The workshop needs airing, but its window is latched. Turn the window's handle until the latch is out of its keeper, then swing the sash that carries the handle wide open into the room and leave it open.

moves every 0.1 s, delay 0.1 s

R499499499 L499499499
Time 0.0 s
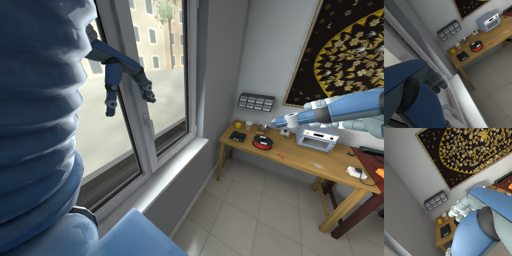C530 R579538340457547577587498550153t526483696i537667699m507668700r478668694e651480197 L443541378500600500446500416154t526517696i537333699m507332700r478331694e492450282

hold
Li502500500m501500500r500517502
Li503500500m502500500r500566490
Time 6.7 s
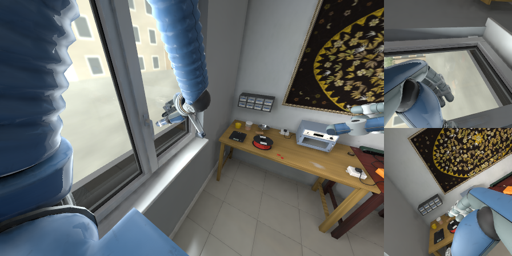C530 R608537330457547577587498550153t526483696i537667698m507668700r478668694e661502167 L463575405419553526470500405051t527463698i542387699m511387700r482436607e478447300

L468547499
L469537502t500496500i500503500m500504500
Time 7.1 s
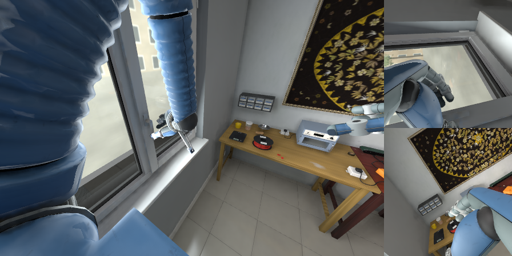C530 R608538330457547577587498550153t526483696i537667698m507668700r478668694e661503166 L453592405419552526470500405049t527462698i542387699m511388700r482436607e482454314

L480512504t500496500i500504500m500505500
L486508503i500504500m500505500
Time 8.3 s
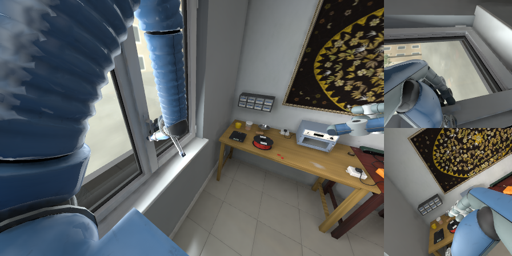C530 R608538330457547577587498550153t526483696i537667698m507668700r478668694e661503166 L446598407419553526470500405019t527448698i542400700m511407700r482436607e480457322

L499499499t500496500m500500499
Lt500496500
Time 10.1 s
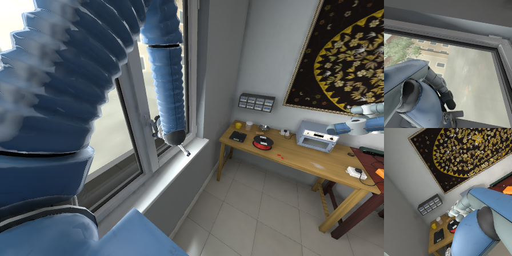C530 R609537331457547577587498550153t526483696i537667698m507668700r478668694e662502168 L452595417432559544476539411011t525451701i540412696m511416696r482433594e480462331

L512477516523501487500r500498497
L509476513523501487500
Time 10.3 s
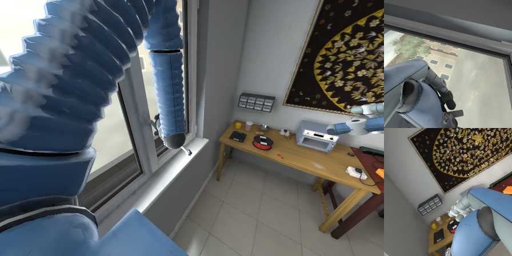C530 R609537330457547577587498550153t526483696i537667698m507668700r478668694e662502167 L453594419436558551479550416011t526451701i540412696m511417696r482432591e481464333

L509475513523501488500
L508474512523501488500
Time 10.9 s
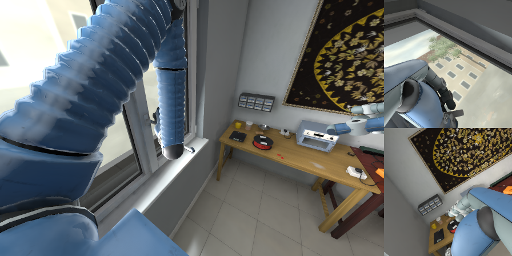C530 R608537330457547577587498550153t526483696i537667698m507668700r478668694e661502166 L456587423449550570494579439011t526452701i540412696m511417695r482431590e484473341

L504470504523500488500e530519500
L503469502523499489500e536520496
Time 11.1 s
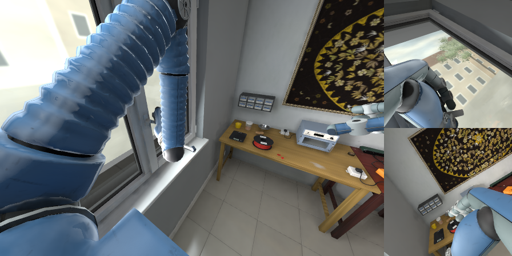C530 R608537330457547577587498550153t526483696i537667698m507668700r478668694e661502165 L457584424453545576500586449011t526452701i540412696m511418695r482431590e486476343

L502469500523499489500m500502499e537521494
L501470498522499489500e536520491
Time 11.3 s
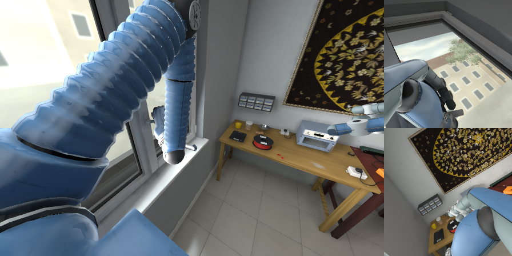C530 R608537329457547577587498550153t526483696i537667698m507668700r478668694e661502165 L457581424456539580507591459011t527452701i540412696m511418695r482431590e491480343

L500472497520499490500e534518489
L500474497516499492500e531515487
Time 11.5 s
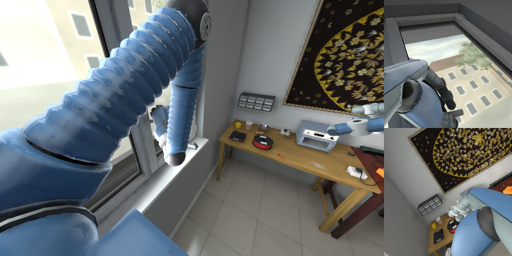C530 R608537329457547577587498550153t526483696i537667698m507668700r478668694e661502165 L457578424458533584513594469011t527452701i540412696m511418695r482431590e497484342

L500476496513499495500e526511487
L503482495509498497500e520507489
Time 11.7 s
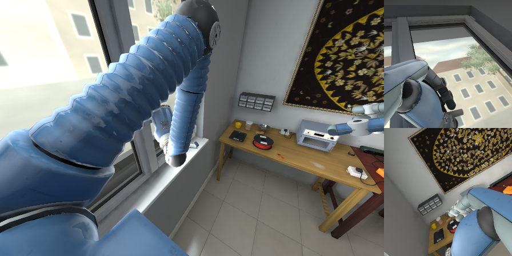C530 R608537329457547577587498550153t526483696i537667698m507668700r478668694e661503164 L457576424460529587518596477011t526452701i540412696m511418695r482431590e502487340

L510489493505496499500e515505490
L519495489503494500500
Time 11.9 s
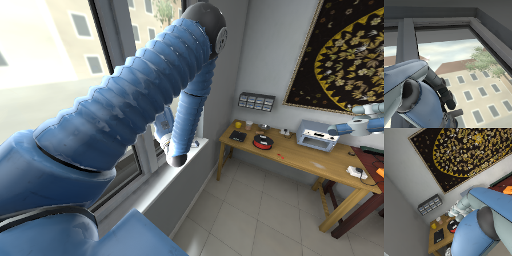C530 R607537329457547577587498550153t526483696i537667698m507668700r478668694e661503164 L457574424459525588520596481011t526452701i540412696m511418695r482431590e506489339

L530498485502492500500
L541500482501490500500
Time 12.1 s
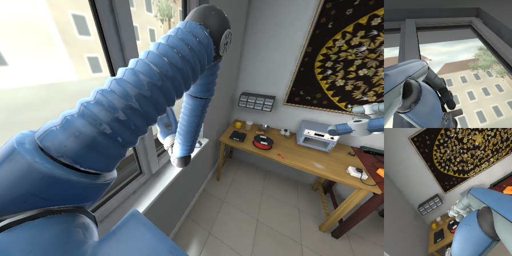C530 R607537329457547577587498550153t526483696i537667698m507668700r478668694e661503164 L460575423456524587521596484010t525451701i540412696m511417696r482431590e508491338

L551499480500488500500
R501498498 L558495480499486500500m499505498
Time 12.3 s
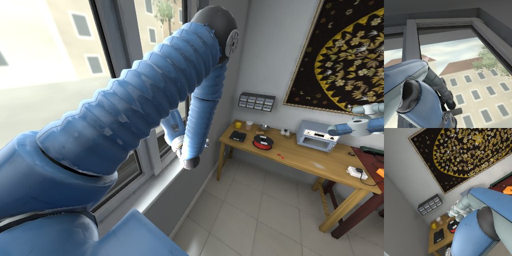C530 R608537329457547577587498550153t526483696i537667698m507668700r478668694e661503165 L466575420451523584522597486009t525448700i540411696m511415697r482431590e511492336

L561494481499486500500
L558495484499487500500
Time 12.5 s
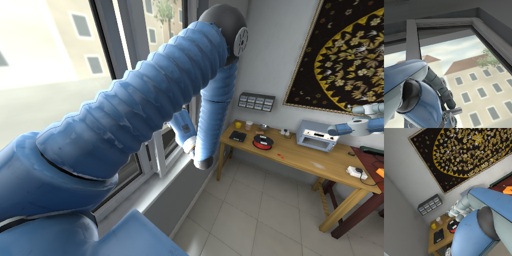C530 R608537329457547577587498550153t526483696i537667698m507668700r478668694e661502165 L476576417443524579523597488009t525447700i540411697m511415697r482431590e514492332

L551495488500488500500
L542495491500491500500
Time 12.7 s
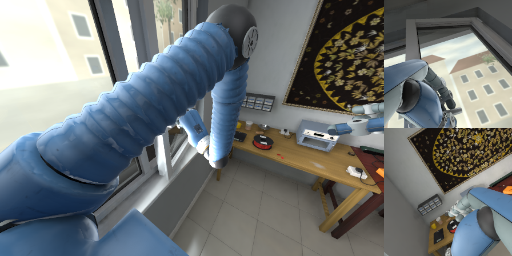C530 R608537329457547577587498550153t526483696i537667698m507668700r478668694e660502165 L485576415437524574524597489009t526447700i540411697m510415697r482431590e517493329

L532495494500493500500
L523498496500496500500t501483496i500501500m500503499
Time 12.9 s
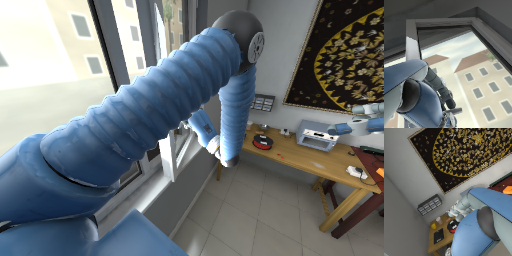C530 R607537329457547577587498550153t526483696i537667698m507668700r478668694e660502165 L492576413432524569524597491008t526447700i540410697m510415697r482431590e520495327

L515498497500497500500t499500500i500501500m500501500
L509498498t500502500i500499500m500498500
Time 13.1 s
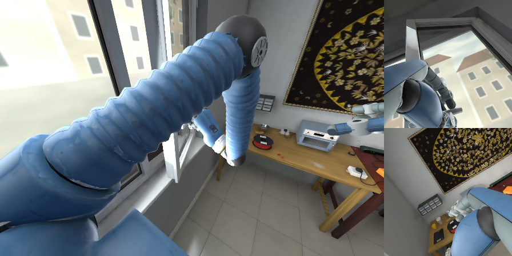C530 R607537329457547577587498550153t526483696i537667698m507668700r478668694e660502165 L496576413429524567525597492009t526448700i541410697m511415697r482431590e521497327

Lt500502500i500497500m500497500
Lt500501499i500495500m500495500
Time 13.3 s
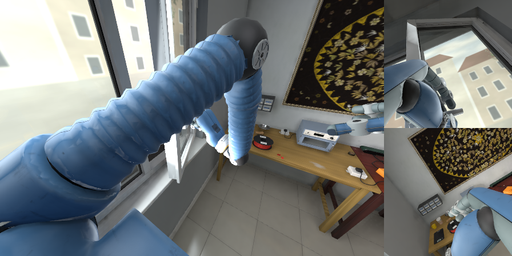C530 R607537329457547577587498550153t526483696i537667698m507668700r478668694e660502166 L498575413429523566525597493014t526451701i541410697m510414697r482431590e522498327

Lt500506498i500490501m500490501r500502504
Lt500513497i501480502m500481501r500503509
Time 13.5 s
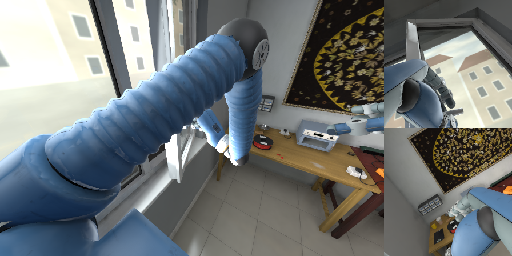C530 R607537329457547577587498550153t526483696i537667698m507668700r478668694e660502166 L498575413429524566525597492018t526452700i541406697m511410697r482431590e522498327

Lt500513498i501480502m500481502r500504510
Lt500506499i501488501m500487501r500501509
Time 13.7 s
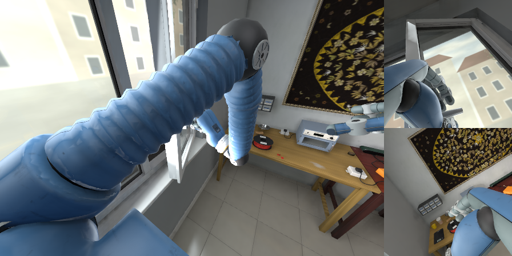C530 R607537330457547577587498550153t526483696i537667698m507668700r478668694e660502166 L498575413429524566525597492039t526461698i541393699m511398698r482434597e522498327

Li500498501r500501507
L501498497t501504500i500495500m501492500r500500505
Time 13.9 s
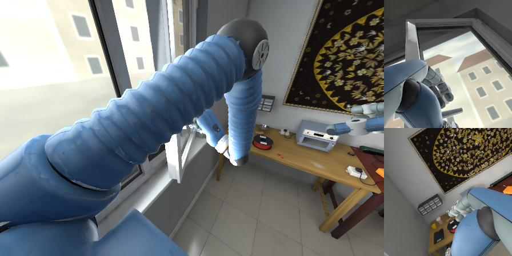C530 R607537330457547577587498550153t526483696i537667698m507668700r478668694e660502166 L498576413429524567525597492051t526464698i542386699m511390699r482435602e522498327

L505496493500500499500t500513500i500486500m501484500
L512493487500500498500t500521500i500479500m500478500
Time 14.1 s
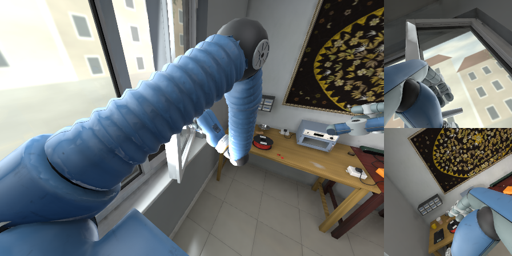C530 R607537330457547577587498550153t526483696i537667698m507668700r478668694e660502166 L499575413429524567525597492057t526466698i542383699m511385699r482435606e523498327

L519491480500500497500t500524500i500476500m500475500
L522491470500500494500t500525500i500475500m500475500
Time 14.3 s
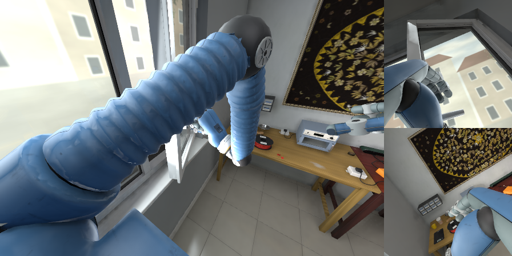C530 R607537330457547577587498550153t526483696i537667698m507668700r478668694e660502166 L501574410430524567526596492086t526481698i542368700m511369699r482435606e523497326

L522493457500501489500t501523500i500475500m500475500
L516497448500502484500t500518500i500488500m500482500
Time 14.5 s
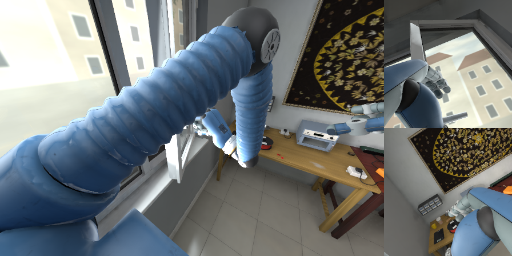C530 R607537330457547577587498550153t526483696i537667698m507668700r478668694e660502166 L505573405431527567529595492120t526497698i542350700m511352700r482435606e524495323

R497498499 L506503444500502480500t500510500i500493500
L496508445500502478500t500504500i500498500
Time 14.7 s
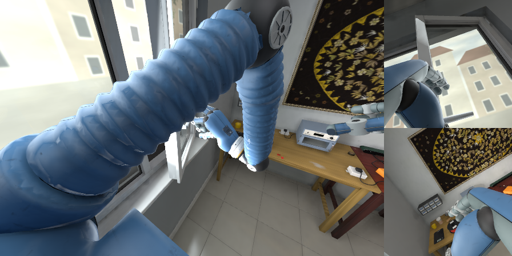C530 R607537330456547577587498550153t526483696i537667698m507668700r478668694e660502166 L509573396435533569538592491143t526510698i542341700m511340700r482435606e523491318

L491512447500501477500
L487516451499501477500
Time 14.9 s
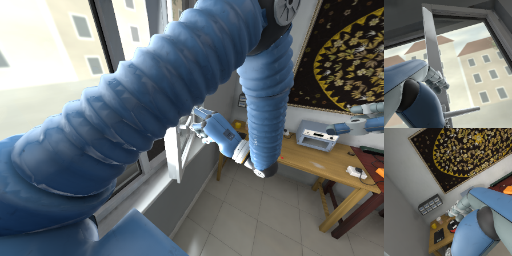C530 R607537330456547577587498550153t526483696i537667698m507668700r478668694e660502167 L509575388442541570550586491147t526512698i542339700m511338699r482435606e522486314

L485521454499500477500e485482498
L480528461499500477500e480490519
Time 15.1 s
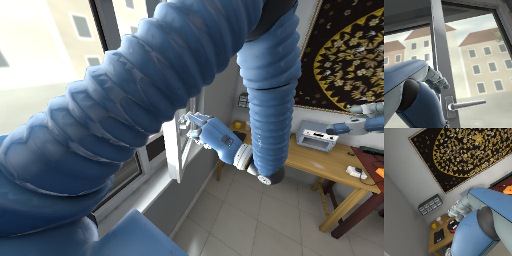C530 R607537330456547577587498550153t526483696i537667698m507668700r478668694e660502167 L507579380450548572561579490147t526512698i542339700m511338699r482435606e519481311

L475536468499500477500e481497528
L469545478498500478500
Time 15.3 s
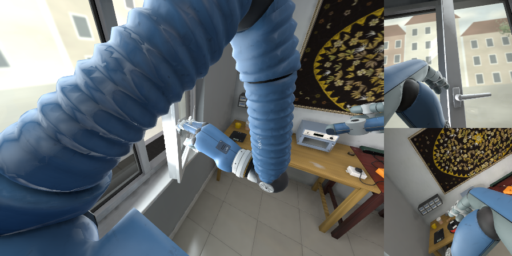C530 R607537330456547577587498550153t526483696i537667698m507668700r478668694e660502167 L505584373458554573571570489147t526512698i542339700m511338699r482435606e516478312

L465551487498500479500e486513539
L463555493498500480500e485521549
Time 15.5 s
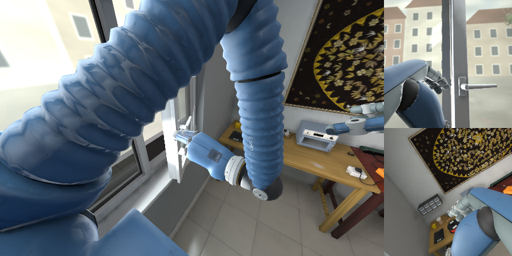C530 R607537330456547577587498550153t526483696i537667698m507668700r478668694e660502167 L501592370466559573579560488147t526512698i542339700m511338699r482435606e514477316

L462557496498500481500e488525548
L462557498498500481500e493527540
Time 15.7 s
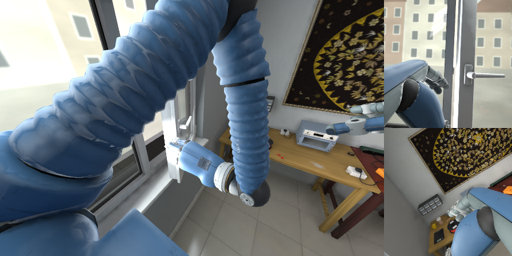C530 R607537330457547577587498550153t526483696i537667698m507668700r478668694e660502167 L495602369475563574585550487147t526512698i542339700m511338699r482435606e512480323

L462557498498500482500e497528532
L462556497498501482500e499530530
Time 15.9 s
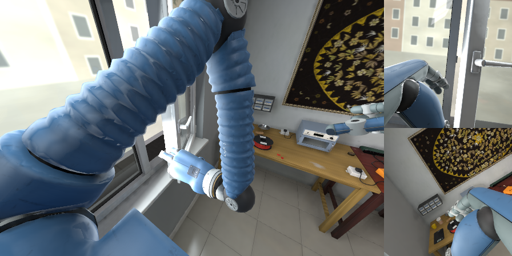C530 R607537330457547577587498550153t526483696i537667698m507668700r478668694e660502167 L490612369482565574590541486147t526512698i542339700m511338699r482435606e511485330

L462557497498501482500
L461556500498501481500
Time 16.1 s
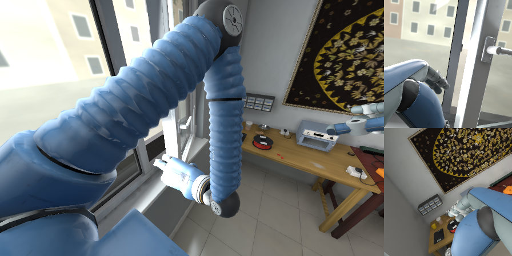C530 R607537330457547577587498550153t526483696i537667698m507668700r478668694e660502167 L483624369493567574595528484147t526512698i542339700m511338699r482435606e512493336

L461557505498501480500
L464550511498501481500
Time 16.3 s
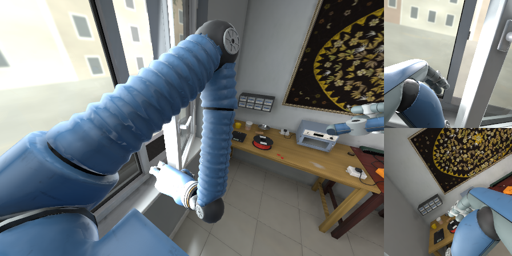C530 R607537330457547577587498550153t526483696i537667698m507668700r478668694e660502167 L479631369500567574597519483147t526512698i542339700m511338699r482435606e513496339

L469539517498500484500
L478525516498499489500
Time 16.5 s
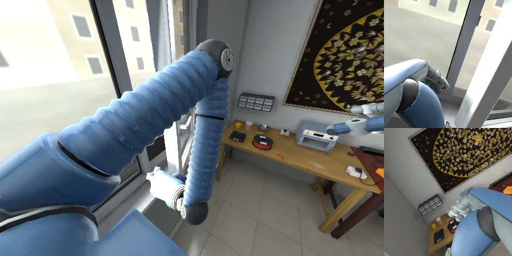C530 R608537330457547577587498550153t526483696i537667698m507668700r478668694e661502167 L474640372510566574598508481147t526512698i542339700m511338699r482435606e512504344

L487512510
hold
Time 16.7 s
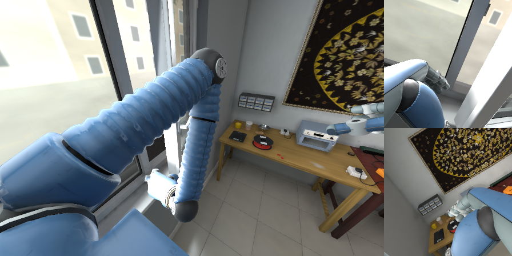C530 R608537330457547577587498550153t526483696i537667698m507668700r478668694e661502166 L471645374514566574598500480147t526512698i542339700m511338699r482435606e510508349

L497499501499499500500
L498499500
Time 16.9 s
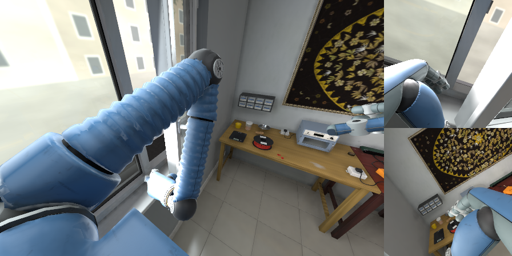C530 R608537330457547577587498550153t526483696i537667698m507668700r478668694e661502166 L471645375514566573598500481147t526512698i542339700m511338699r482435606e508509350

hold
hold
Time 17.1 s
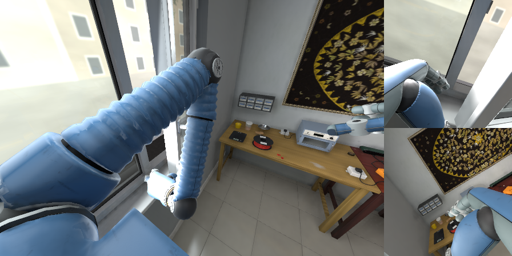C530 R608537330457547577587498550153t526483696i537667698m507668700r478668694e661502166 L470645375514567573598500481147t526512698i542339700m511338699r482435606e508508351

L501500510
L504501520500501500500
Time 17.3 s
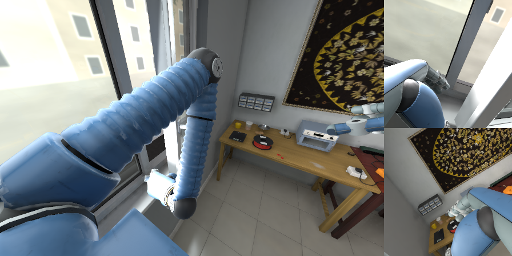C530 R608537330457547577587498550153t526483696i537667698m507668700r478668694e661502167 L470645375514567573598500481147t526512698i542339700m511338699r482435606e507508351

L508502531
L510503536500502500500
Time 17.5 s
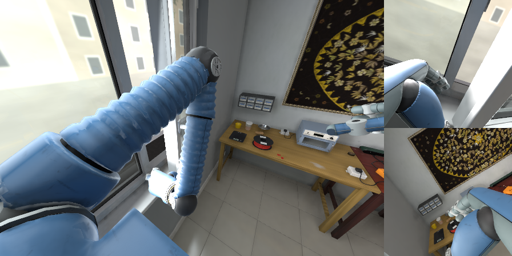C530 R608537330457547577587498550153t526483696i537667698m507668700r478668694e661502167 L471646379514567573598500481147t526512698i542339700m511338699r482435606e507507351

L512502535500502500500
L515502528500502500500
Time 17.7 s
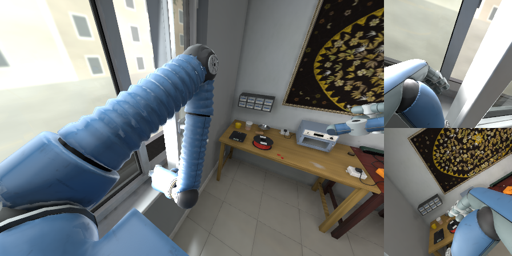C530 R608537330457547577587498550153t526483696i537667698m507668700r478668694e661502166 L474646385515567573598500480147t526512698i542339700m511338699r482435606e505506352

L519501518500502500500
L523500507500502500500
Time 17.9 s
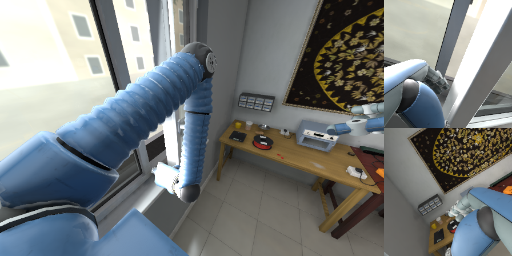C530 R608537330457547577587498550153t526483696i537667698m507668700r478668694e661502166 L477647390516567572598500478147t526512698i542339700m511338699r482435606e503504352

L528499498501503500500
L532499492501503500500
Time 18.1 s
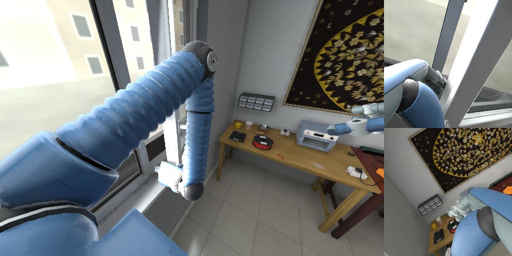C530 R608537330457547577587498550153t526483696i537667698m507668700r478668694e661502166 L481647391516567572597500478147t526512698i542339700m511338699r482435606e504504352

L537499487501504499500
L543499484501505499500
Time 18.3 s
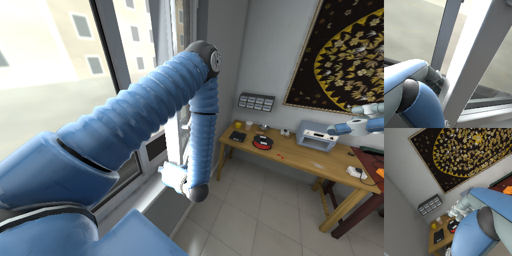C530 R608537330457547577587498550153t526483696i537667698m507668700r478668694e661502166 L486647390517567572597500476149t526512698i542336699m511338699r482435606e506504350

L549500483501507499500i500504501
L554500481501508499500e515508490
